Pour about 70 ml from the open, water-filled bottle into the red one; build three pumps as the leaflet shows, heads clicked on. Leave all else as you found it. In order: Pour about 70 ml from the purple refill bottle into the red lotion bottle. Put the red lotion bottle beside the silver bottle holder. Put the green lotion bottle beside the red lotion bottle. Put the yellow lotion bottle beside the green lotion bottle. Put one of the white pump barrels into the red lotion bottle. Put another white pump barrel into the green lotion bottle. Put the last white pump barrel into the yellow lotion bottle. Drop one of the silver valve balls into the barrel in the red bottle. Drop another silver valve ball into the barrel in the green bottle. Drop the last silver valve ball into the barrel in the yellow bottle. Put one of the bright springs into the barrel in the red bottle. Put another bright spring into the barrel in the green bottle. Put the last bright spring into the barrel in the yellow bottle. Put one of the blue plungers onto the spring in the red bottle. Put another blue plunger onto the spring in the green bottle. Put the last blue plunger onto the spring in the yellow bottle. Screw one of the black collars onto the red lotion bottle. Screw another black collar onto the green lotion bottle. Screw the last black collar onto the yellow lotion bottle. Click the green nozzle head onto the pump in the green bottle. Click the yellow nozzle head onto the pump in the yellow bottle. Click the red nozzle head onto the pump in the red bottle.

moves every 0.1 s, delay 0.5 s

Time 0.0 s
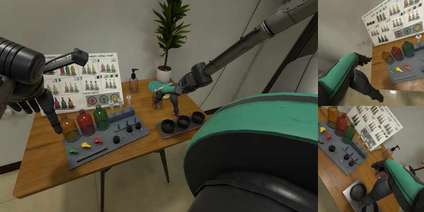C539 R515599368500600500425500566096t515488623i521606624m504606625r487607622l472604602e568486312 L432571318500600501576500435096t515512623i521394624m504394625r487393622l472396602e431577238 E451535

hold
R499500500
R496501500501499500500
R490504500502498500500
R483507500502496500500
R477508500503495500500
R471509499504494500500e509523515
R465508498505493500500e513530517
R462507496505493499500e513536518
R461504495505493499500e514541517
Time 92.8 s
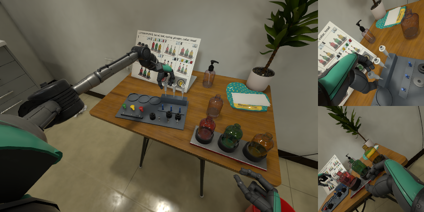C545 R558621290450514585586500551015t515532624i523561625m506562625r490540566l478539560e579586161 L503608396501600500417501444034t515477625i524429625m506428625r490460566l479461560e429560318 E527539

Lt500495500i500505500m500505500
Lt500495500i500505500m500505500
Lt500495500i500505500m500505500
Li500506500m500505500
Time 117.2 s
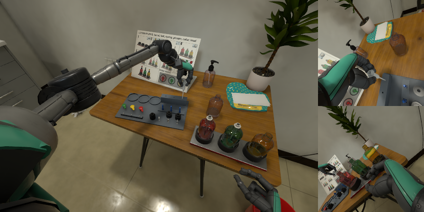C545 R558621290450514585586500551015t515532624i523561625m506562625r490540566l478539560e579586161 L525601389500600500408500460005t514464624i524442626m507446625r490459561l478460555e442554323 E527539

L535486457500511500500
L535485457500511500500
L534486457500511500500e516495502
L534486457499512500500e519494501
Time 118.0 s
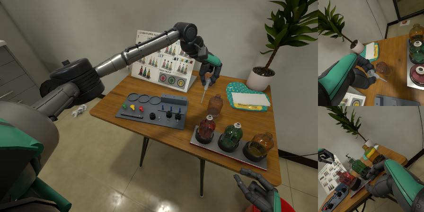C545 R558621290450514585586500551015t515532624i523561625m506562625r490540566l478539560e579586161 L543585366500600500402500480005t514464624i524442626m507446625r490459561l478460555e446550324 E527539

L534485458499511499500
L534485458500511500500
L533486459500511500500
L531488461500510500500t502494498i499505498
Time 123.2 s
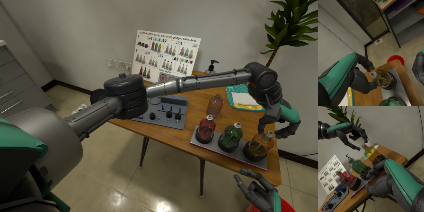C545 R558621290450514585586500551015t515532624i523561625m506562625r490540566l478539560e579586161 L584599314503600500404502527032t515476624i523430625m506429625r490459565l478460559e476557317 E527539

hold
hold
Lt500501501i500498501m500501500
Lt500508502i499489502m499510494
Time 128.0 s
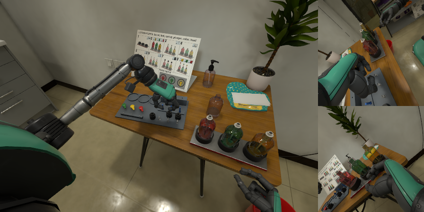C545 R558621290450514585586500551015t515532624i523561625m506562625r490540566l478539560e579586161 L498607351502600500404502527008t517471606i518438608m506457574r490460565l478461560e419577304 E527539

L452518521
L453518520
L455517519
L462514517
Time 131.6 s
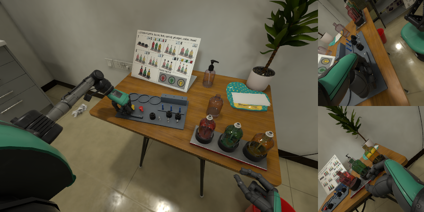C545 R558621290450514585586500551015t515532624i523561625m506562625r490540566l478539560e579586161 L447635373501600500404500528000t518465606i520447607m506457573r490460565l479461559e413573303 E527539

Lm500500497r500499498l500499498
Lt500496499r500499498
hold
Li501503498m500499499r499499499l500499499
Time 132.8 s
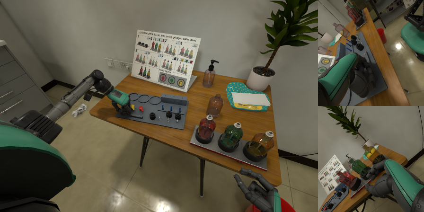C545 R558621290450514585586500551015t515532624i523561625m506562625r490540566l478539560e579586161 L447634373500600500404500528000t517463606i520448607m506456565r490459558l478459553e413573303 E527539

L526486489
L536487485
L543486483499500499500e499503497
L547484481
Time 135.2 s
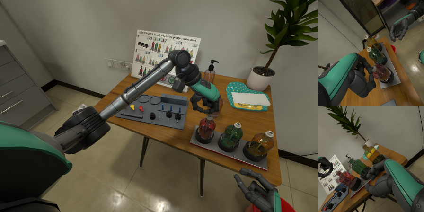C545 R558621290450514585586500551015t515532624i523561625m506562625r490540566l478539560e579586161 L535598337500600500404500528000t517463606i520448607m506456565r490458557l478459552e444579310 E527539

hold
hold
L499504501500499500500
L499507503500498500500
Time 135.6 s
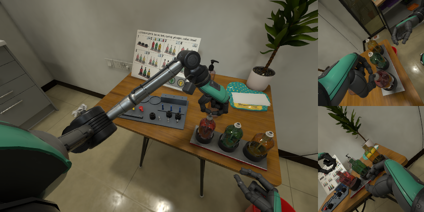C545 R558621290450514585586500551015t515532624i523561625m506562625r490540566l478539560e579586161 L541598335501600500404501528000t517463606i520448607m506456565r490458557l478459552e449579311 E527539

L499509503
L499508501
hold
L500501500t501497499i500503499
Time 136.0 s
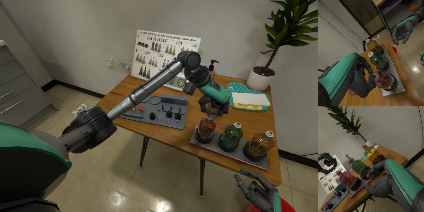C545 R558621290450514585586500551015t515532624i523561625m506562625r490540566l478539560e579586161 L542598335501600500404501528000t517463606i520448607m506456565r490458557l478459552e449579310 E527539

Lt500499500i500501500
Lt500501500i500499500
Lt500502500i500498500
Lt500503500i500497500
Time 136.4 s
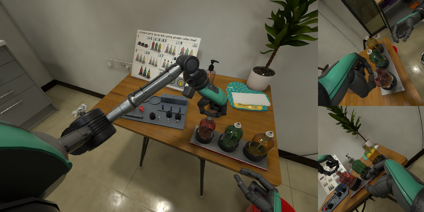C545 R558621290450514585586500551015t515532624i523561625m506562625r490540566l478539560e579586161 L541601336501600500403501526000t517463606i520448607m506456565r490458557l478459552e448580310 E527539

Lt500504501i500497501
Lt500504501i500496501
Lt500504501
Li499497501
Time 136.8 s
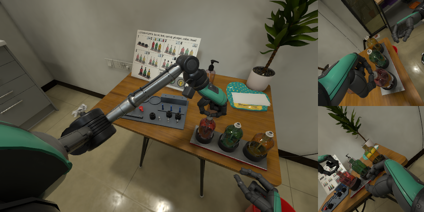C545 R558621290450514585586500551015t515532624i523561625m506562625r490540566l478539560e579586161 L541601336501600500403501526000t517464606i520447607m506456565r490458557l478459552e448580310 E527539

Lt500499500i499497501
L500499500t500501500i499492501m500500502r500501502l500501501
L496494502t500501500i498491501m500501505r500501504l501502503
L491488504t500501500i498492501m500501507
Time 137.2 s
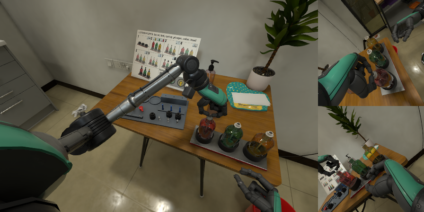C545 R558621290450514585586500551015t515532624i523561625m506562625r490540566l478539560e579586161 L541601336501600500403501526002t517467606i520444607m506456565r490458557l478459552e448580310 E527539

L482490507i499499500m500500506l501502503
L473497510i500502500m500500504r500500502l500500502
L463505515r500500502l500500502
L456509519r500500502l500500502
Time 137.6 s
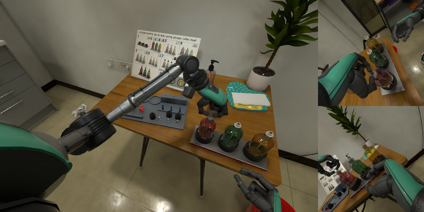C545 R558621290450514585586500551015t515532624i523561625m506562625r490540566l478539560e579586161 L541601336501600500403501526006t517469607i519439607m506456566r490459558l478460553e448580310 E527539

L453513520i500501500m500500501r500500502
L452517519r500500502l500500502
L453519519r500500502
L453519519
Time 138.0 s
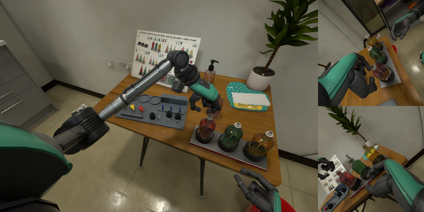C545 R558621290450514585586500551015t515532624i523561625m506562625r490540566l478539560e579586161 L533599339501600500403501526008t517469607i518436608m506457573r490459562l479461557e443579310 E527539

L453519520
L453520520
L453520519
L453519519
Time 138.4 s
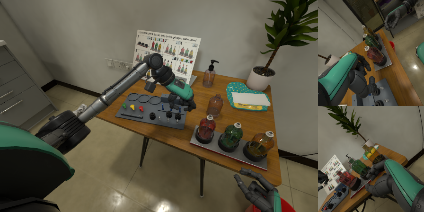C545 R558621290450514585586500551015t515532624i523561625m506562625r490540566l478539560e579586161 L513605347501600500403501526007t517469607i518437608m506457574r490459565l479461559e429579307 E527539

L453519519
L453519520
L454519519
L456518518
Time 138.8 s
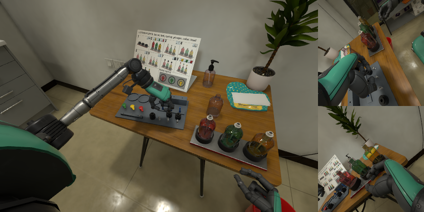C545 R558621290450514585586500551015t515532624i523561625m506562625r490540566l478539560e579586161 L496612355501600500403501526007t517469607i518437608m506457574r490459566l479461560e419578303 E527539

L462516516
L469513513
L479513509
L488513505
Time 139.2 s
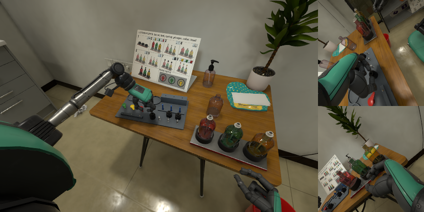C545 R558621290450514585586500551015t515532624i523561625m506562625r490540566l478539560e579586161 L474621364501600500404501526007t517469607i518437608m506457574r490459566l479461560e413576301 E527539

L495509501
hold
L500500500
hold
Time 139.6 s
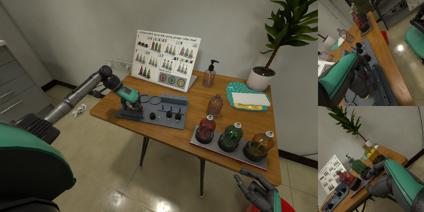C545 R558621290450514585586500551015t515532624i523561625m506562625r490540566l478539560e579586161 L460628370501600500404501526007t517469607i518437608m506457574r490459566l479461560e412574301 E527539

hold
L501505500501501500500
L502510499501502500500
L501511499
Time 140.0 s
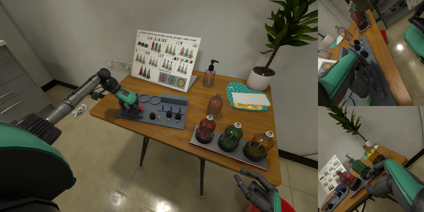C545 R558621290450514585586500551015t515532624i523561625m506562625r490540566l478539560e579586161 L457631370501600500404501527007t517469607i518437608m506457574r490459566l479461560e412575302 E527539

L500507500
L500503500
hold
Lt500497500i500502500
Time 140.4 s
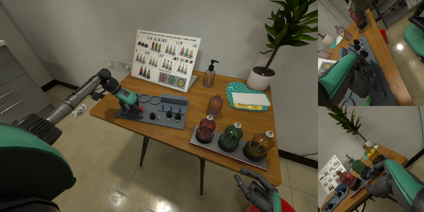C545 R558621290450514585586500551015t515532624i523561625m506562625r490540566l478539560e579586161 L458632371501600500404500527007t517469607i518437608m506457574r490459566l479461560e412575302 E527539

Lt500495500i500505501
hold
Li500505500
Li500505500
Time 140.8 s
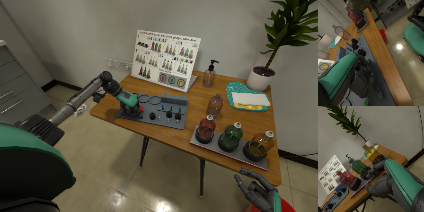C545 R558621290450514585586500551015t515532624i523561625m506562625r490540566l478539560e579586161 L458634371501600501404500528007t517469607i518437607m506457574r490459566l479461560e414576302 E527539

Lt500499500i500505500
Lt500498500i500504500
Lt500497500i500504500
Lt500501499i500501500
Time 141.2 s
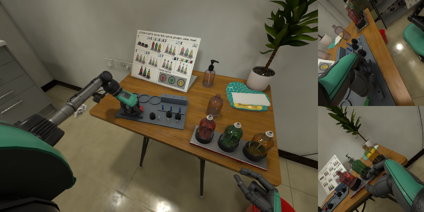C545 R558621290450514585586500551015t515532624i523561625m506562625r490540566l478539560e579586161 L458634371501600501404501528000t517465607i518442608m506457574r490459566l479461560e414576302 E527539

L500500500t501499498i501502499m500500499r500500499l500499499
Lt501498498m500500497r500500497l501500497
Lt501497499i501503499l501500497
Lt500498500i500502500m500500497r500500497l501500497
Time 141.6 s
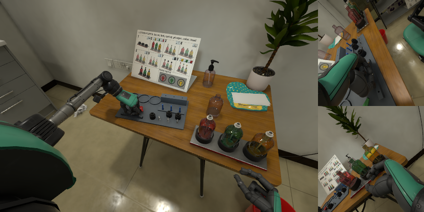C545 R558621290450514585586500551015t515532624i523561625m506562625r490540566l478539560e579586161 L458634371501600501404501528000t517463607i519447608m507457574r490459566l479461560e414576302 E527539

Lm500500497r500500497
Lr500499498
Li500501499m500499498l500499499
hold
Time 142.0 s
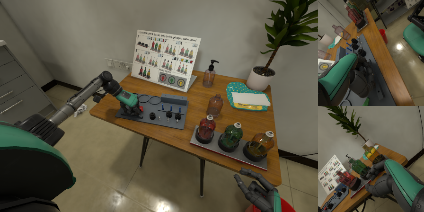C545 R558621290450514585586500551015t515532624i523561625m506562625r490540566l478539560e579586161 L458634371501600500404500528000t517463606i520448607m507457572r490459564l479461558e414576302 E527539

L500497500
L500492500
L500489500
L500489499
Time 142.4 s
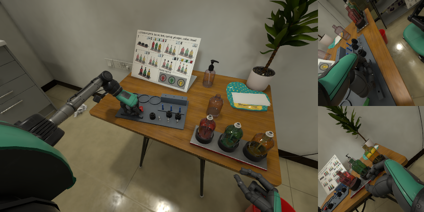C545 R558621290450514585586500551015t515532624i523561625m506562625r490540566l478539560e579586161 L458634371501600501404500528000t517463606i519448608m507457569r490459561l479461555e414576302 E527539

L504488498
L510485496
L521485491
L531485487e498500498
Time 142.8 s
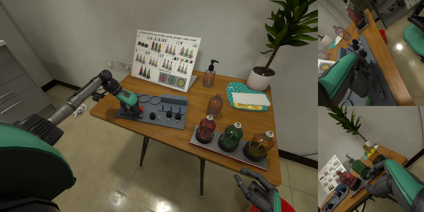C545 R558621290450514585586500551015t515532624i523561625m506562625r490540566l478539560e579586161 L458632370501600501404500528000t517463606i519448608m507456568r490459560l479460555e413575302 E527539

L540484483
L545481481
L547482479
L547481480
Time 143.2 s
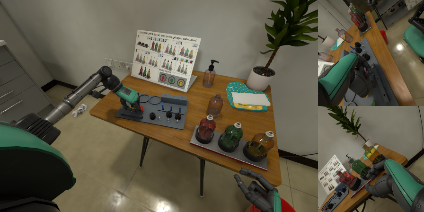C545 R558621290450514585586500551015t515532624i523561625m506562625r490540566l478539560e579586161 L460628370501600501404500528000t517463606i519448608m507456568r490459560l479460555e412575302 E527539

L547481480
L547481479
L547481480
L547481480
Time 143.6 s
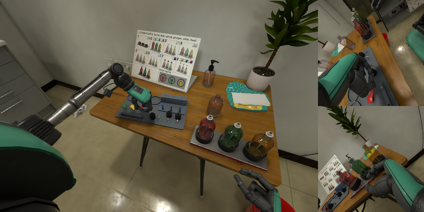C545 R558621290450514585586500551015t515532624i523561625m506562625r490540566l478539560e579586161 L478620362500600501404500528000t517463606i519448608m507456568r490459560l479460555e412575301 E527539

L547481480
L547481480
L547482480
L547482479
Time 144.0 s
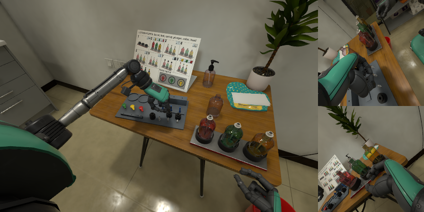C545 R558621290450514585586500551015t515532624i523561625m506562625r490540566l478539560e579586161 L497612354500600501404500528000t517463606i519448608m507456568r490459560l479460555e418578303 E527539

L547484479
L548487479
L549491479500500500500
L549493479t501497498i500502499
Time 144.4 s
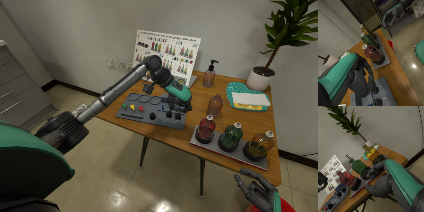C545 R558621290450514585586500551015t515532624i523561625m506562625r490540566l478539560e579586161 L514606346500600501404500528000t517463606i519448608m507456568r490459560l479460555e428579307 E527539

L548495480
L545495481
L537496484t500496498i500503499m500500499r500500499l500500499
L528498487m500500498r500499498
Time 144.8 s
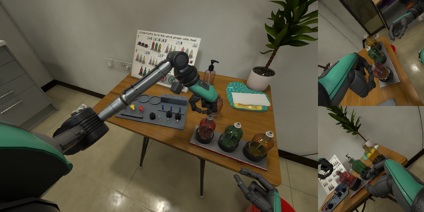C545 R558621290450514585586500551015t515532624i523561625m506562625r490540566l478539560e579586161 L536599337500600501404500528000t517463606i519448608m507456568r490459560l479460555e443580310 E527539

L519503492i501504498l500499498
L511507495t500497499i500503499
L505506498i500502499l501500500
Lm500500501r500501501l500501501
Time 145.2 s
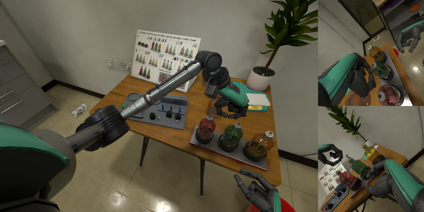C545 R558621290450514585586500551015t515532624i523561625m506562625r490540566l478539560e578586161 L556596328500600501404500528000t518463606i519448608m507456568r490459560l479460555e459578310 E527539

hold
Lm500500502l500500501
hold
L500502501500499500500
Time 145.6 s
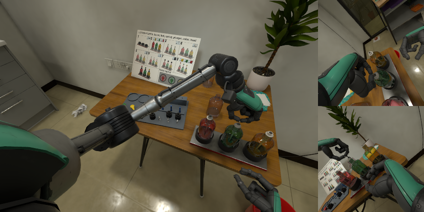C545 R558621290450514585586500551015t515532624i523561625m506562625r490540566l478539560e579586161 L563598325500600501404500528000t517463606i519448608m507456566r490458559l479459553e466577309 E527539

L500505501
L499506501499499500500
L499505500
L500503500
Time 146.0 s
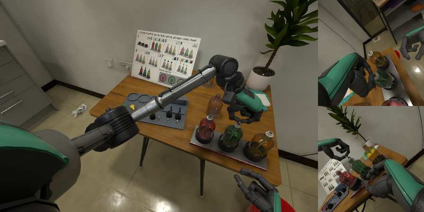C545 R558621290450514585586500551015t515532624i523561625m506562625r490540566l478539560e579586161 L563598325500600501404500528000t517463606i519448608m507456567r490459560l478460554e466577309 E527539

Lt500498499r500500501
Lt500499500i500501500r500500501
Lt500501500i500499500r500500499
Lt500502500i500498500r500500499
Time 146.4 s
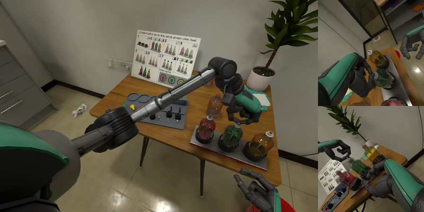C545 R558621290450514585586500551015t515532624i523561625m506562625r490540566l478539560e579586161 L563600326500600500404500527000t517463606i519448608m507456568r490459560l479460554e465578309 E527539

Lt500503500i500497500
Lt500504500i499493500m500500502r500500502l500500502
Lt500502500m500501503r500501504
Lm500501504r500501505
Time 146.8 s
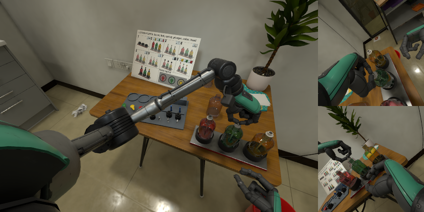C545 R558621290450514585586500551015t515532624i523561625m506562625r490540566l478539560e579586161 L563601326500600500404500527000t517463607i519448608m507456568r490459560l479460554e465578309 E527539

Li500499500m500501503r500501503l500500502
Lt500499500m500500502r499500502
L499498500t501502500i500498500m499499502l500500502
L495493502t500503500i499497500r500500501
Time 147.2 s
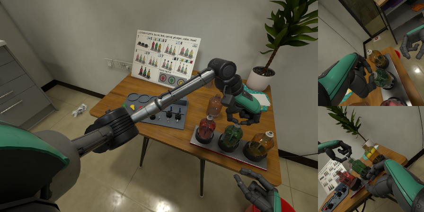C545 R558621290450514585586500551015t515532624i523561625m506562625r490540566l478539560e579586161 L563601326500600500404500527002t517466607i519442608m507456569r491459561l478460555e465578309 E527539

L490488505r500500501l500501501
L481490508t500501500
L473495512
L462499516500500500500l501501501
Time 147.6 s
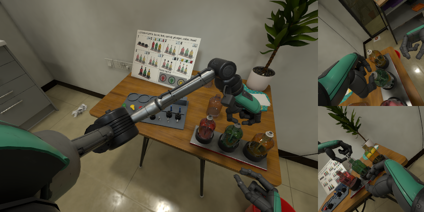C545 R558621290450514585586500551015t515532624i523561625m506562625r490540566l478539560e579586161 L563601326500600500404500527003t517466607i518440608m507457573r490460565l478460557e465578309 E527539

L454500520
L450502521
L449502522
L450505522
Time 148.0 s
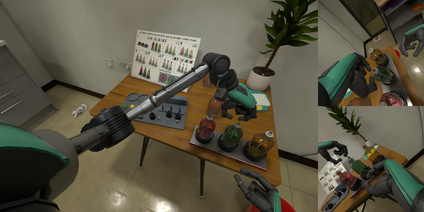C545 R558621290450514585586500551015t515532624i523561625m506562625r490540566l478539560e578586161 L557597328501600500404500527007t517469607i518437608m506456574r490460566l478461559e462578310 E527539

L450509522
L452515521
L452518521
L453521520
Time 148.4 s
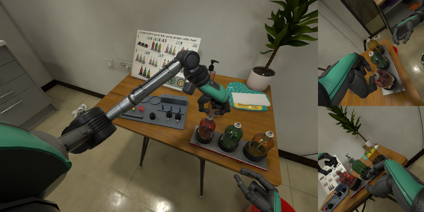C545 R558621290450514585586500551015t515532624i523561625m506562625r490540566l478539560e579586161 L541597335501600501404501526007t518469607i518437608m506456574r490460566l479461560e448579310 E527539

L453522520500501500500
L454522521
L454522521
L454522521
